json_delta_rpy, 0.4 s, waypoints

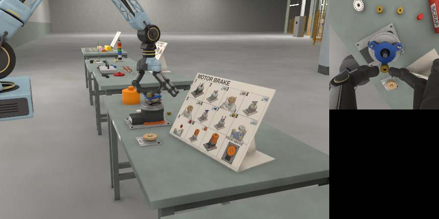R 679 151 155, 0 0 -100, 80 -60 0, 22, tips 0 -24 158, 30 124 157, 0 21 160, -30 125 157. Base. Camera 186 -1097 472, 40 87 -28, 91 -42 0

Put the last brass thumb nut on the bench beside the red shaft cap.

{"arm": {"position": {"x": 0.1, "y": 0.1, "z": -0.1}, "rotation": {"roll": 0.0, "pitch": -0.1, "yaw": 0.2}, "grip": 0.07, "thumb": {"thumb_x": 0.0, "thumb_y": 5.0, "thumb_z": 0.0}, "index": {"index_x": 0.0, "index_y": 0.1, "index_z": 0.2}, "middle": {"middle_x": 0.0, "middle_y": -6.2, "middle_z": 0.0}, "ring": {"ring_x": 0.0, "ring_y": -0.9, "ring_z": 0.7}}, "base": {"forward": -0.1, "left": 0.0, "turn_left": 0.0}}
